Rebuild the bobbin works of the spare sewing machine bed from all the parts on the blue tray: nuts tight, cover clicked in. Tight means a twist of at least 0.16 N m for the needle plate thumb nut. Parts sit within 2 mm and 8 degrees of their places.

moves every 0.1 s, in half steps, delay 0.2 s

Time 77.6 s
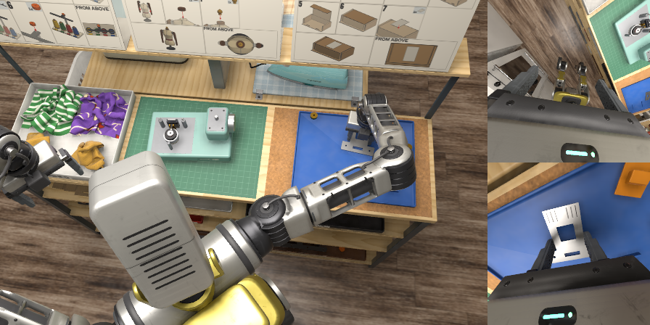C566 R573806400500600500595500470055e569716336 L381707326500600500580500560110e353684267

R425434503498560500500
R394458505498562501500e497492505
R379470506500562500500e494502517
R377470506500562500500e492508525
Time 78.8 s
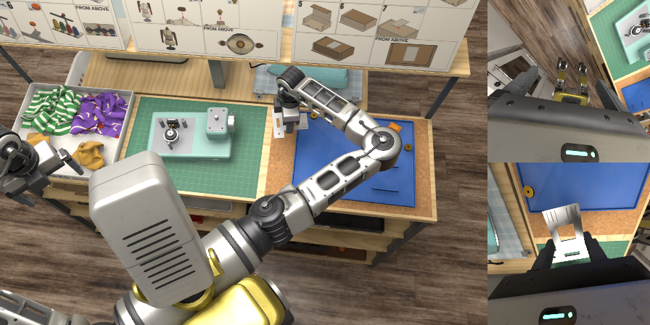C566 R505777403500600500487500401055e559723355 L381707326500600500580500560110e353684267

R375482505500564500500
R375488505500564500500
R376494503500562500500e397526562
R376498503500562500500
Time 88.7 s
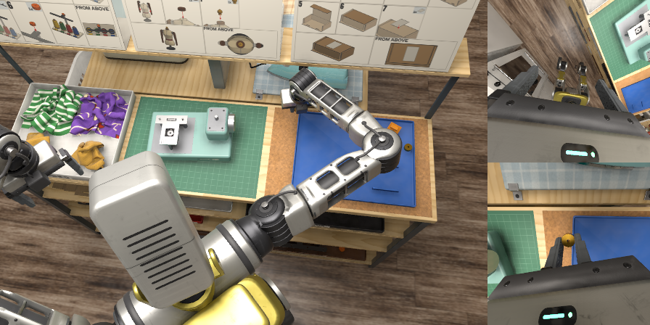C566 R516785419498598522599499516022e561722352 L381707326500600500580500560110e353685267

R381464492500470500500
R380466494500468500500e442522562
R378474493500468502500
R379482492500470502500
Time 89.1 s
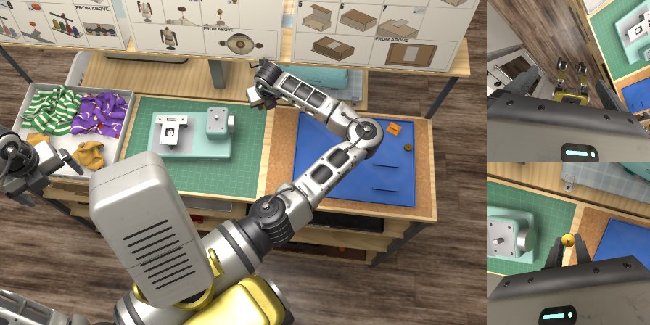C566 R490777417493598520592499539022e550728365 L381707326500600500580500560110e353684267

R377492491500470502500
R374496493501468502500
R374500493503468503500
R379502492503470503500
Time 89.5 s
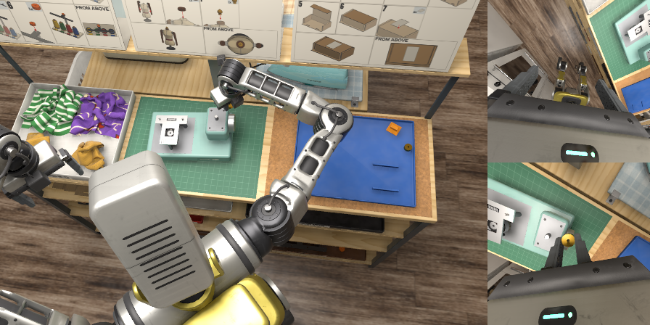C566 R459773415487598516579501562022e531732377 L381707326500600500580500560110e353684267

R387516491501472502500
R403532493502474500500
R433542496504482501500
R466542498503490503500
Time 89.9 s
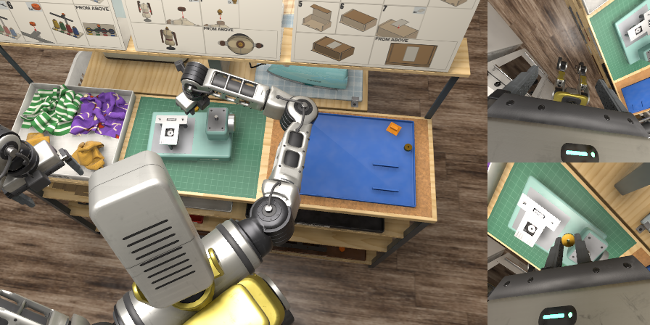C566 R437776414483597514565500576022e512735383 L381707326500600500580500560110e353684267

R488526499
R498508500500498502500
hold
hold
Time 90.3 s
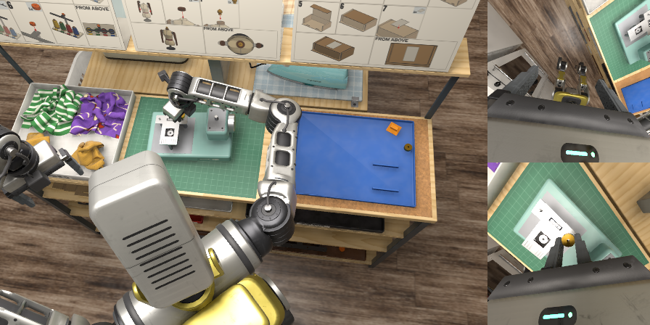C566 R430782413481597515560500580022e509738383 L381707326500600500580500560110e353684267

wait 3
R500502500
R502506499
R502510499
R502510499
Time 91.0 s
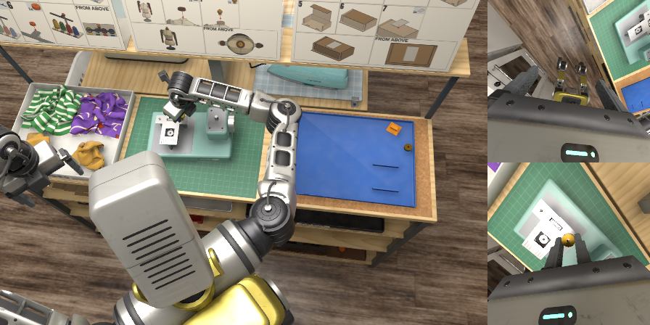C566 R430783413480597514560500580022e509738383 L381707326500600500580500560110e353684267

R500510500
R500510500
R500510500
R500512500
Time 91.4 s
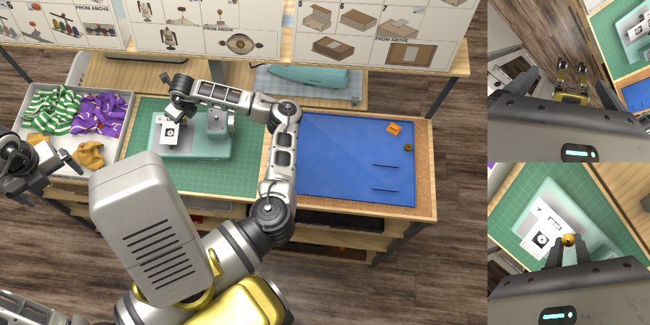C566 R431785413480597514560500580022e509739382 L381707326500600500580500560110e353684267

R500510500
hold
R500500498
hold
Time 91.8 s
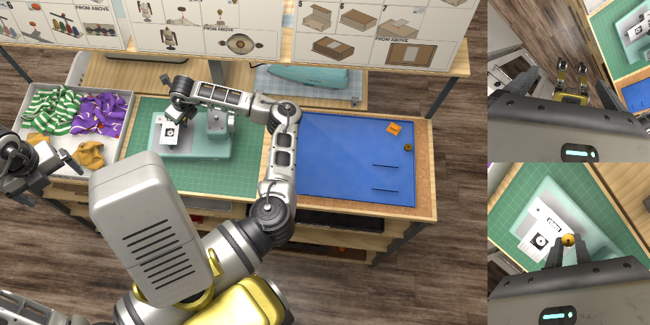C566 R430786413480597515560500580022e509739382 L381707326500600500580500560110e353684267

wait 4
R502500499499500498514
R502500499499500498509
hold
hold
R500500500497500495500
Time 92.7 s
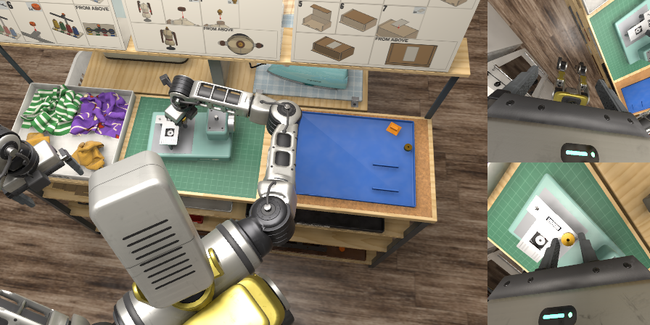C566 R431787413481597514560500580031e509739382 L381707326500600500580500560110e353684267

R500500502489500485500
R500500502481498477500
R500500502480500473500
R500498500487500478500
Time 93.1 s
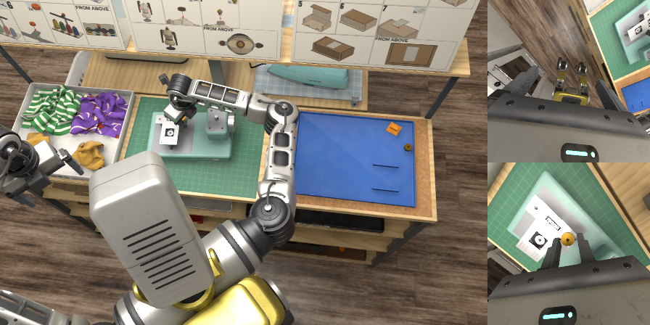C566 R431787413491599506559500581031e502738383 L381707326500600500580500560110e353684267

R500498498494500490500
R500500500499500498485
hold
hold
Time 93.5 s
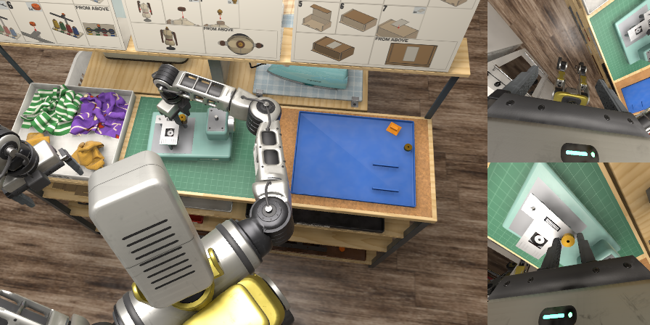C566 R431786413501600499559500581023e495737383 L381707326500600500580500560110e353684267

hold
R500500502500526500492
R500500502500570500500
R501500502502602500500
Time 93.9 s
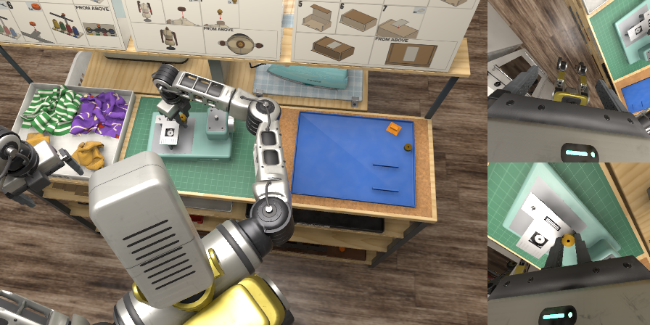C566 R431786413501600499565500576023e495737383 L381707326500600500580500560110e353684267

R501500502502614500500
R501500502500614498500
R503500503500614498500
R503500503500616498500
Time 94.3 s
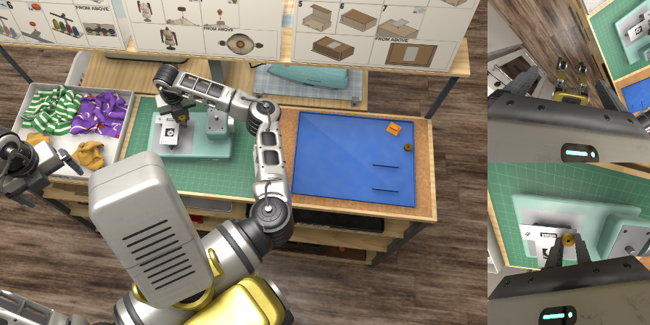C566 R430786413500600499600500507023e495738383 L381707326500600500580500560110e353684267

R505500503500616498500
R505500503500614498500
R507500504501614496500
R508500502501616496500
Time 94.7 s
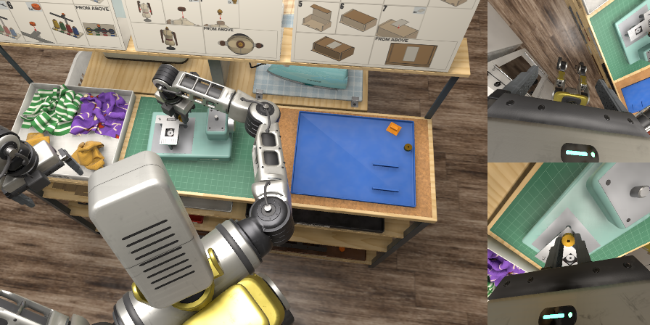C566 R430786413500600499571500430022e495739383 L381707326500600500580500560110e353684267

R508500500500616498500
R506500499499614498504
R506500499499614498500e495516497
R506500499499616498500
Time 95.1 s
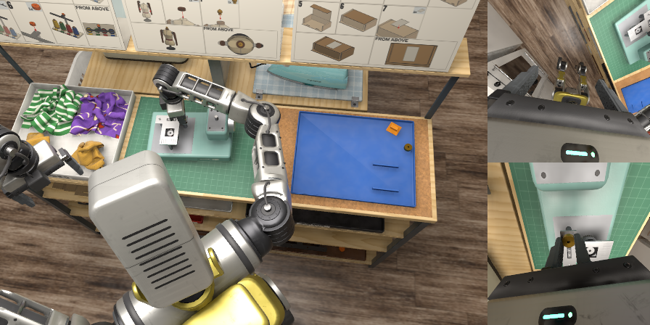C566 R430786413500600500494500400021e495741383 L381707326500600500580500560110e353684267

R504500499499616498500
R504500499499614498500
R504500499499614498500
R504500499499614498500
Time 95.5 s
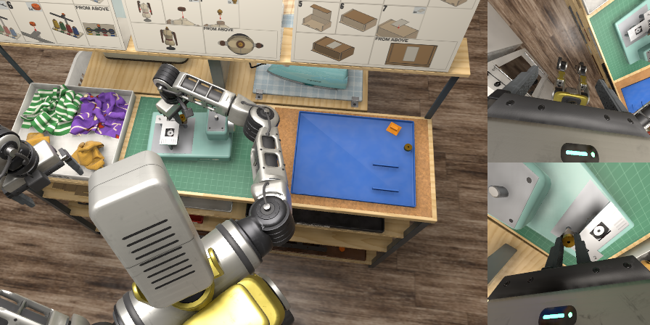C566 R430786413500600500415500447021e494744382 L381707326500600500580500560110e353684267

R504500499499614498500
R504500499499614498500
R504500499499616498500
R504500499499616498500
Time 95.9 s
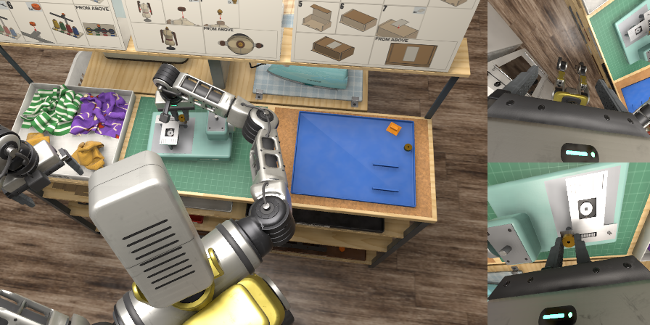C566 R430786413500600500402500519021e493746381 L381707326500600500580500560110e353684267

R504500499500614498500
R504500499499614498500e498502500
R504500499499614498500
R504500499499614498500
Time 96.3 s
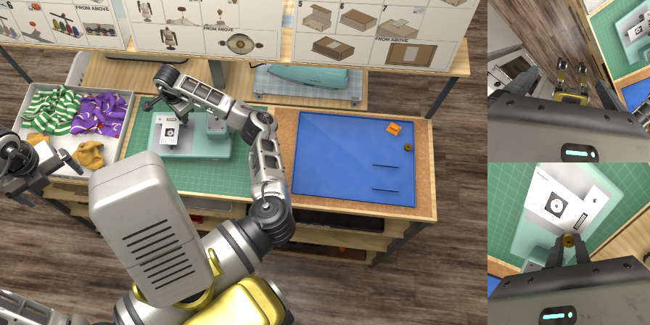C566 R430786413500600500449500586021e492748381 L381707326500600500580500560110e353684267

R504500499499614498500
R504500499499590498500
R504500499499544498500
hold
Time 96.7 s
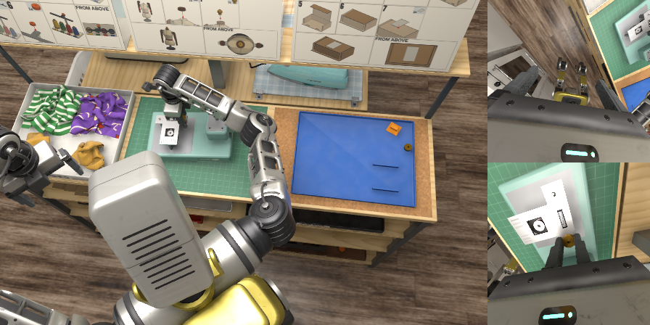C566 R430786413500600500524500597021e492750380 L381707326500600500580500560110e353684267

hold
R500500500500500500500
hold
hold
hold
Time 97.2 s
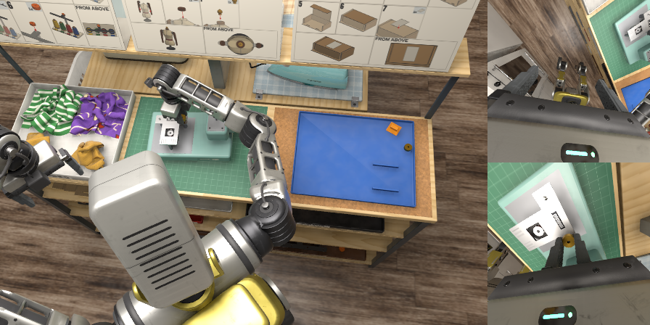C566 R430786413500600500529500596021e491750380 L381707326500600500580500560110e353684267

R500500500500500500515
R500500500500500500510
hold
hold
R500500500500498500500
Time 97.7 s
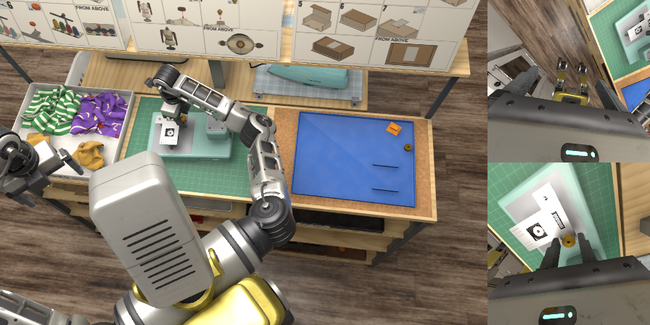C566 R430786413500600500529500596031e491750380 L381707326500600500580500560110e353684267

R502500499498464500500
R504500499498418500500
R502498500500394500500
R500498500502388500500
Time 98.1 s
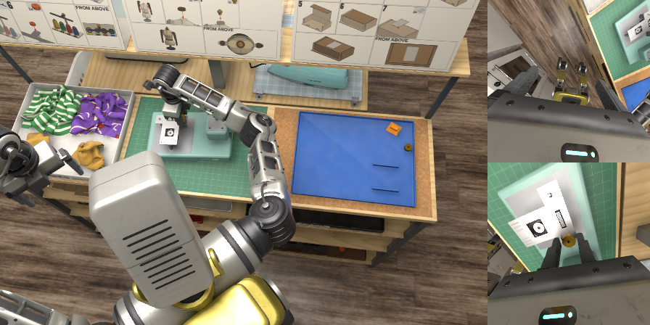C566 R431787413501600499489501599031e492749380 L381707326500600500580500560110e353684267

R500500500500388500500
R500500500500388500500
R500500500500388502500
R500500500500388502500
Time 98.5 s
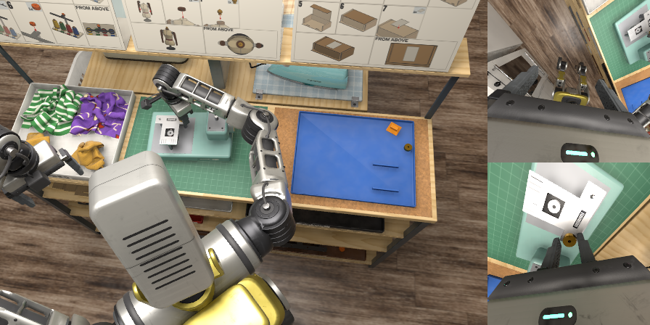C566 R431786413501600500425501566031e493746381 L381707326500600500580500560110e353684267

R500500500500388500500
R500500500500388500500
R500500500500388502500
R500498500500388502500
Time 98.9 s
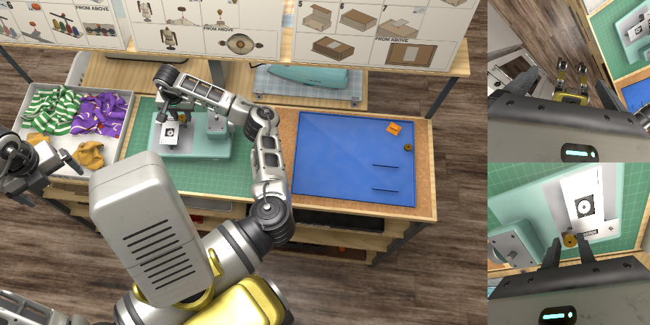C566 R431787413501600500403501478031e494743382 L381707326500600500580500560110e353684267

R500498500500388500500
R500500500500388500500
R500500500500388502500
R500500500500388502500
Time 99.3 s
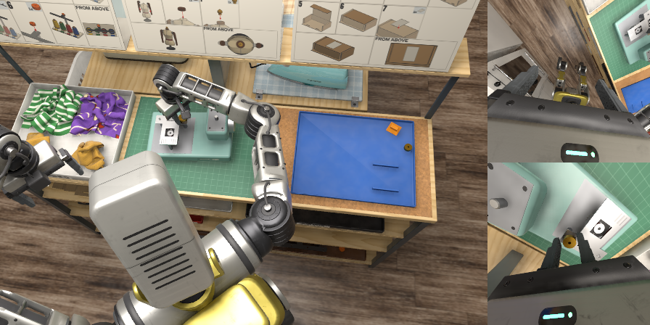C566 R431786413501600500443500418031e495741383 L381707326500600500580500560110e353684267

R500500500500388500500
R500500500500388500500
R500500500500388500500
R500500500500388500500
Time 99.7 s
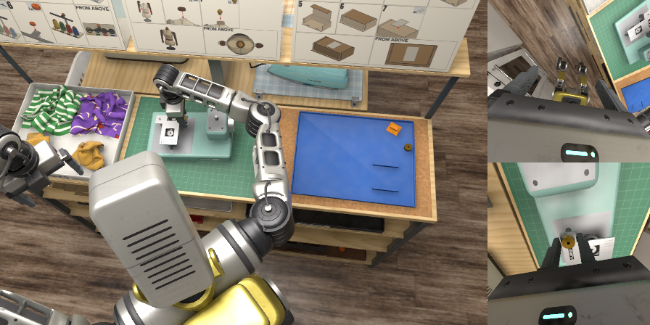C566 R431786413501600500523500403031e495739383 L381707326500600500580500560110e353684267

R500500500500388502500
R500500500500388502500
R500500502500388500500
R500500500500386500500
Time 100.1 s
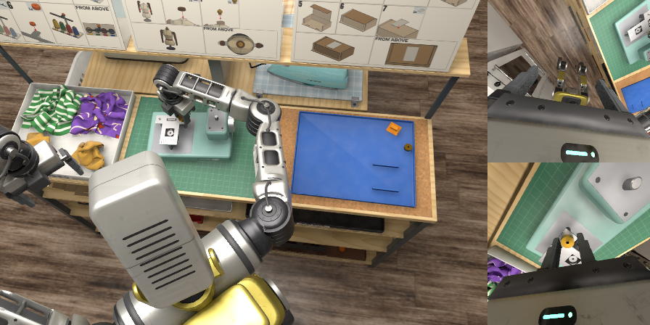C566 R431786413500600500588500453031e496737383 L381707326500600500580500560110e353684267

R500500500500386500500
R502500500500392500500
R500500500500426500500
R498500500500470500485
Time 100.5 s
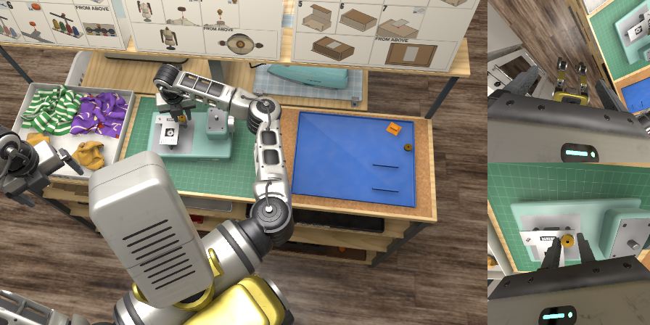C566 R431786413501600500594499534031e496736384 L381707326500600500580500560110e353684267

hold
hold
hold
R502500500500504500494
R502500500500538500500
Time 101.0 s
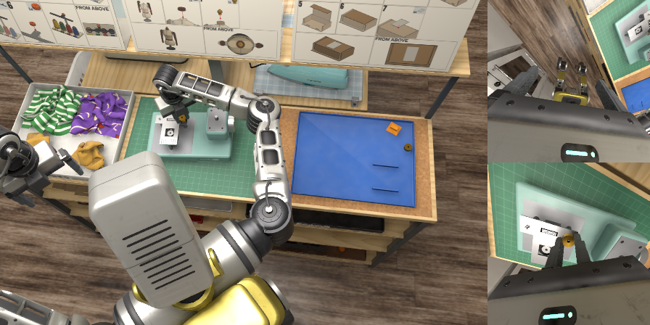C566 R430786413500600500588500547021e496736384 L381707326500600500580500560110e353684267

R504500501500582500500
R504500501500608500500
R504500501499614498500
R504500501499614498500
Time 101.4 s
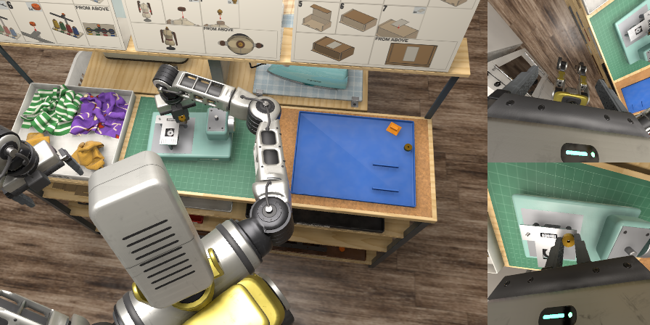C566 R430786413500600500600500509021e496737383 L381707326500600500580500560110e353684267

R504500501500614498500e499512498
R506500501500614498500
R506500501500616498500
R506500501500616498500
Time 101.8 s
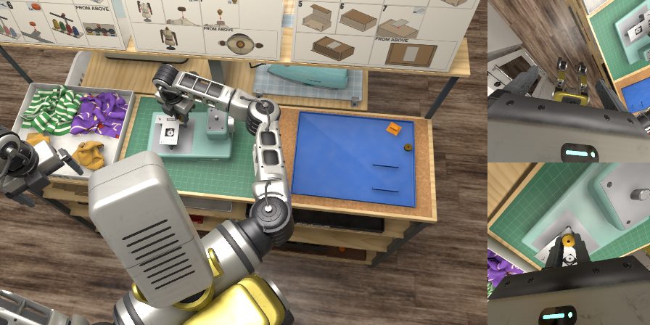C566 R430787413500600500565500424021e495739383 L381707326500600500580500560110e353684267

R506500499499614498500
R506500499499614498500
R506500499499614498500
R507500498499614498500
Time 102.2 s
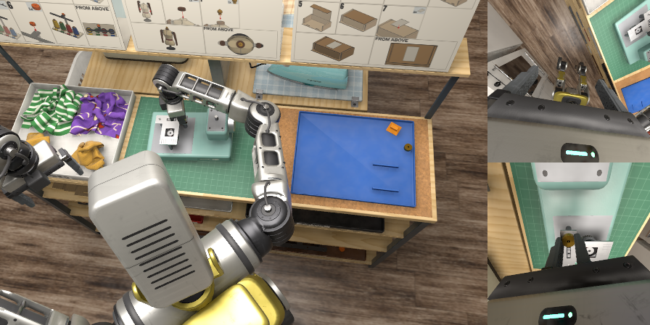C566 R430787413499600500486500401021e495740383 L381707326500600500580500560110e353684267

R507500498499614498500
R507500498499614498500
R507500498497614497500
R507500498497616497500
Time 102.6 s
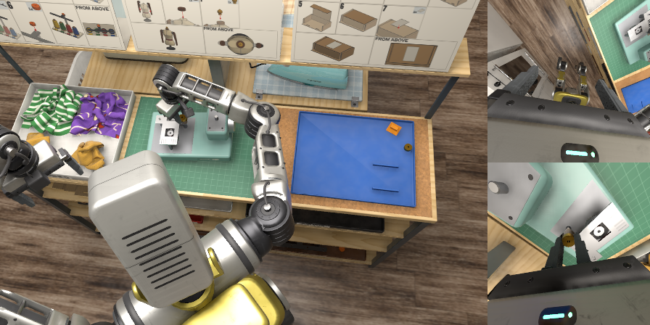C566 R430787414500600501423500436021e495742382 L381707326500600500580500560110e353684267

R505498497499616498500e495516495
R505498497499614498500
R505498497499614498500
R503498497499614498500
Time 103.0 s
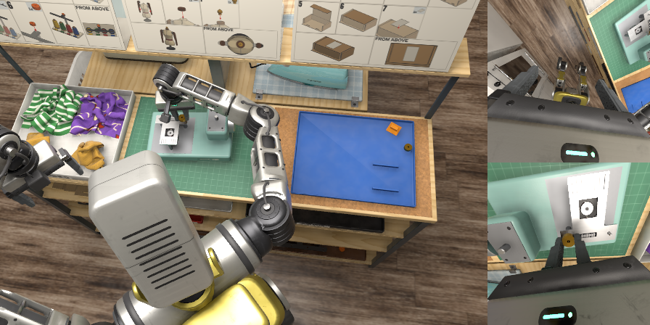C566 R430787414500600500401500516021e494744382 L381707326500600500580500560110e353684267

R503498497499614498500
R503498497499614498500
R503498497499614498500
R502498499499614498500
